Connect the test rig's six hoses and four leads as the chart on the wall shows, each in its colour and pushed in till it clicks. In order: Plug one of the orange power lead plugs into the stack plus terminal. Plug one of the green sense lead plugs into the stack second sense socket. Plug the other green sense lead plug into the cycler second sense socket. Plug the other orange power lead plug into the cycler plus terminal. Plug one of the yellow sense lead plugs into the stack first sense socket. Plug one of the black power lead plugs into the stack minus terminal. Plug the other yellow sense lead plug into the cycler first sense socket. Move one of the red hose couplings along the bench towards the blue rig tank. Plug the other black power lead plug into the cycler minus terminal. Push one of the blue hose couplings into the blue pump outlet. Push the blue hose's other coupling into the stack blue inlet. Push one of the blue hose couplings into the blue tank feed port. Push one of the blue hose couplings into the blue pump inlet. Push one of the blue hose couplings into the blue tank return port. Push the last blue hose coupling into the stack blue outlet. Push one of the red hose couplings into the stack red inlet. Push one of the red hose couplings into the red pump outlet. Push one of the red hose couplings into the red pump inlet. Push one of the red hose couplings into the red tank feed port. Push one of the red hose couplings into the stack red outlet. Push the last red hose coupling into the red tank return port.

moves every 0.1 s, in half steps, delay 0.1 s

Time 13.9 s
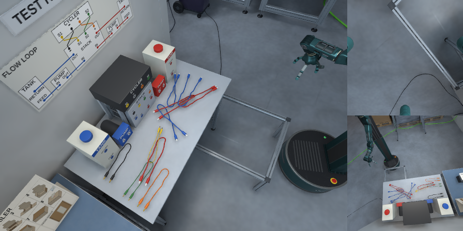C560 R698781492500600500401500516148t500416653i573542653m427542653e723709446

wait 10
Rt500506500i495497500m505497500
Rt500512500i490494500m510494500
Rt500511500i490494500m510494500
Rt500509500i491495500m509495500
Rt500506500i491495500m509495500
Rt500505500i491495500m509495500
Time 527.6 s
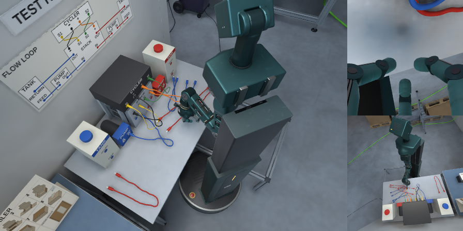C560 R513793410540591501586462535029t500477652i520512653m480511653e547749367

B490500500
B475500500
B462500499
B459500499
B467500499
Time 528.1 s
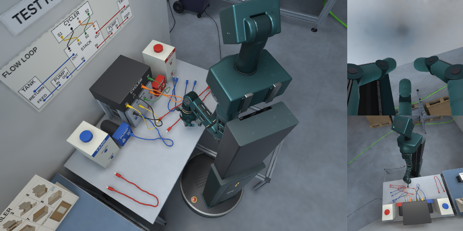C560 R517793400541591501586462535029t500477652i520512653m480511653e550749359

B483500500
hold
hold
hold
hold
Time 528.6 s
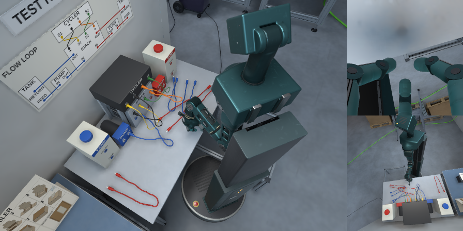C560 R519793395540591501586462535029t500477652i520512653m480511653e553749350

hold
hold
hold
hold
hold
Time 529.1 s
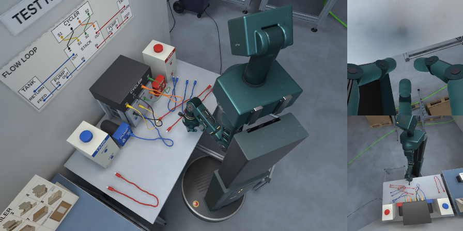C560 R520793394540591501586462535029t500477652i520512653m480511653e553749351

hold
R517508513501500503500
R530518535502498507500
R543526563502496511500
R546526583503496514500
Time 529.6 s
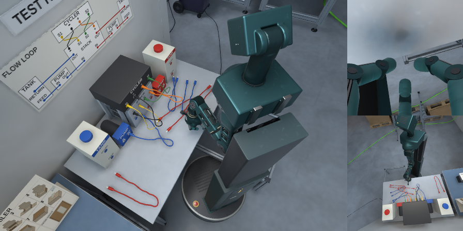C560 R523795398537593502587465535029t500477652i520512653m480511653e552749350

R536516599503496514500
R522504606505496515500
R508490612506496513500
R495482611506498513500
R487474610507498511500
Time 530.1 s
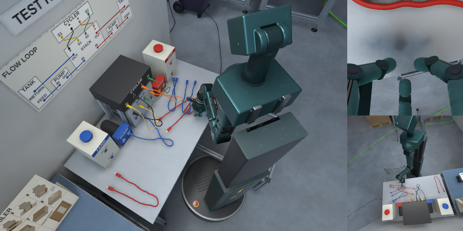C560 R529797425524597506590475537029t500477652i520512653m480511653e545750363

R483472609507498511500
R477468607508498512500
R472464603508500512500
R468460599507500511500
R464458596507500509500
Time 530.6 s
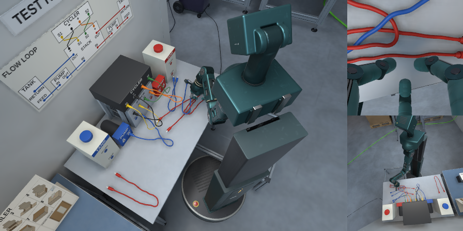C560 R523789454514598512591483536029t500477652i520512653m480511653e541745387

R460458590507500509500
R459456583506498507500
R456454579506498507500
R456454578506500507500
R458456574506500507500
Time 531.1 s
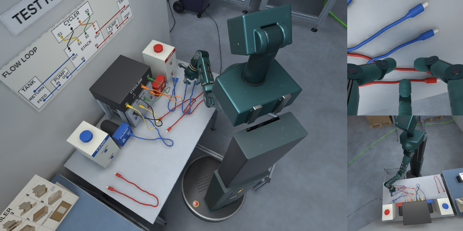C560 R512777477507598517592487536029t500477652i520512653m480511653e537734408

R460458568506500507500
R467468554504500506500
R478476537503500503500
R489488519
R496496505502500501500
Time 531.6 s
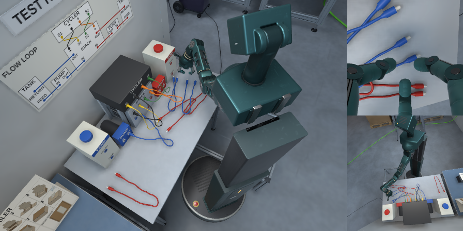C560 R504769491504598520593489536029t500477652i520512653m480511653e532722422

hold
hold
hold
R500508500e500510500
R500524500e500526500
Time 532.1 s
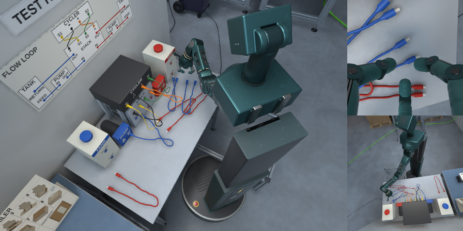C560 R503769491503598521593489536029t500477652i520512653m480511653e532721422

R500542500e500540500
R500552500e501546498
R500554500e501546498
R500548500e500544500
R500542500e500544500
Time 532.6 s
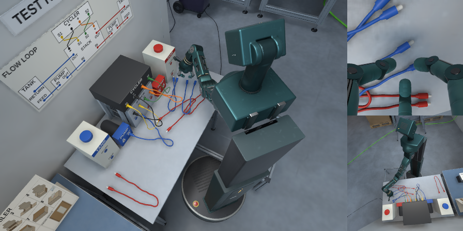C560 R503781491503598520593489536029t500477652i520512653m480511653e532731422

R500536500e500544500
R500526500e499538502
hold
hold
hold
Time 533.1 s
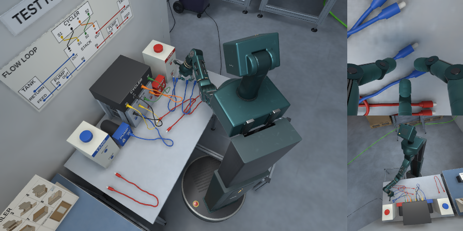C560 R503787491503598521593489536029t500477652i520512653m480511653e532741422

hold
hold
R502518507
R501534513
R503544516
R502548518
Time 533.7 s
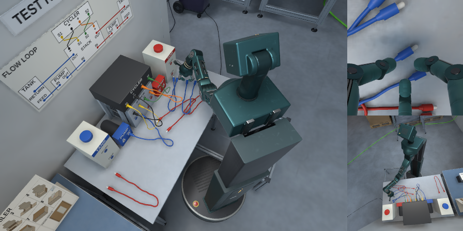C560 R504791492503598520593489536029t500477652i520512653m480511653e532739423

R501546513
R502540507
R501536503
R501528503
R499516502
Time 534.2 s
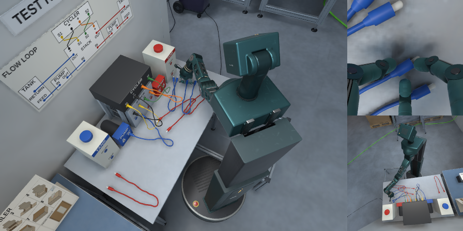C560 R504802495503598520593489536029t500477652i520512653m480511653e532736426

R501512498499498502500t500503500m503499500
R500508494500498500500t500505500i499500500m504497500
R501508492503500499500t500505500
R498510493503500499500t500505500m504497500
R500510494503500499500t500501500m501500500
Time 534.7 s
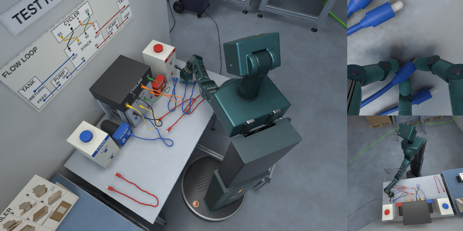C560 R504803496503597523593489536025t500481652i522513653m484509652e532737425

Rt500502499i494497498m504498498
Rt500504497i490494496m507496496
hold
R500508496500500500500t500504498
R500508494509500499500i492495497
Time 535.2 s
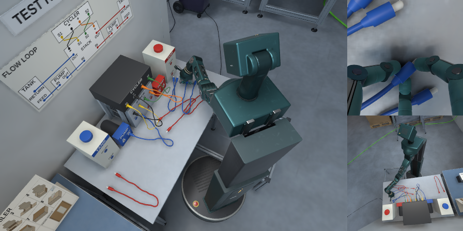C560 R504804495503597525593488536021t500484651i521512652m486508651e532739423

R499508491520500497500
R500506489532500495500
R500506489541500492500
R500508489546502491500
R499508491548502492500
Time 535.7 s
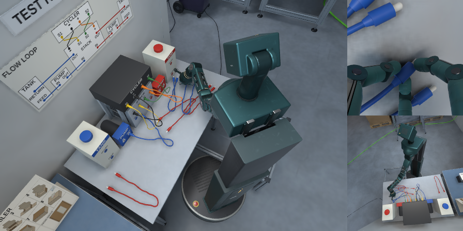C560 R504804495506589546592477532020t500484651i520511652m486508651e533751410

R499508491546500491500
R499508491543500493500
R500506494536500494500
R500506494525500495500
R501506498514500497500
